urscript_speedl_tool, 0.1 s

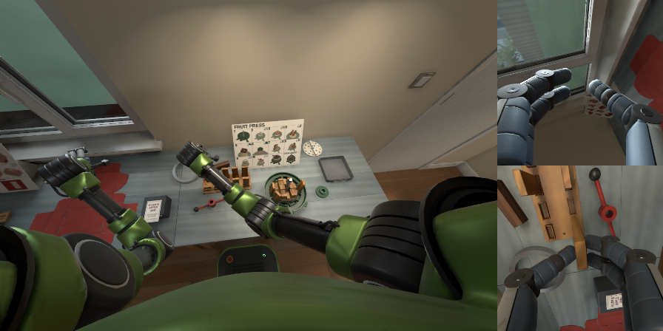R -211 726 395, 1 100 -9, 6 -9 -99, 6, tips 0 -11 144, 12 12 146, -12 12 146. L -655 550 370, -58 32 75, -1 92 -40, 19, tips 0 19 145, 12 -18 146, -12 -18 147. Base. Head -6 59. Camera 950, 0 86 51, 100 0 0

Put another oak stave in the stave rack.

speedl(in_tool([-0.033, -0.028, 0.199, 0.01, 0.01, -0.06]), a=5) # right
rq_move(255) # right
set_thumb([0.000, 0.000, 0.000]) # right
set_index([0.000, 0.000, 0.000]) # right
set_middle([0.000, 0.000, 0.000]) # right
speedl(in_tool([-0.027, -0.005, 0.009, 0.03, -0.32, -0.57]), a=5) # left
rq_move(216) # left
set_thumb([0.000, 0.000, 0.000]) # left
set_index([0.000, 0.000, 0.000]) # left
set_middle([0.000, 0.000, 0.000]) # left
set_base([0.000, 0.000, 0.00])
set_head([0.00, 0.00])
